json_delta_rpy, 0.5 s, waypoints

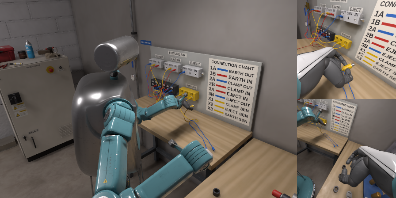R 310 -352 230, -17 39 -91, 91 42 0, 9, tips 18 30 106, 18 65 108, 6 43 74. L 529 208 174, 80 -7 -59, -7 -100 3, 3, tips 18 -34 106, 18 -58 108, 6 -45 62. Base. Camera 58 -913 790, 15 90 -41, 98 -19 -6

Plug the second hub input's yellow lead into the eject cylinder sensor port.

{"right": {"position": {"x": 2.3, "y": 0.8, "z": -0.4}, "rotation": {"roll": 0.0, "pitch": 0.1, "yaw": 0.0}, "thumb": {"thumb_x": 0.0, "thumb_y": -0.1, "thumb_z": 0.0}, "index": {"index_x": -0.8, "index_y": 0.5, "index_z": 0.1}, "middle": {"middle_x": -0.3, "middle_y": 0.3, "middle_z": -0.2}}, "left": {"position": {"x": 2.4, "y": 0.8, "z": -1.4}, "rotation": {"roll": 0.0, "pitch": 0.2, "yaw": 0.1}, "grip": 0.00, "thumb": {"thumb_x": 0.0, "thumb_y": -2.4, "thumb_z": -1.3}, "index": {"index_x": 0.6, "index_y": 4.5, "index_z": -1.9}, "middle": {"middle_x": 0.0, "middle_y": 0.0, "middle_z": -0.1}}, "base": {"forward": -3.1, "left": -1.5, "turn_left": 0.5}}
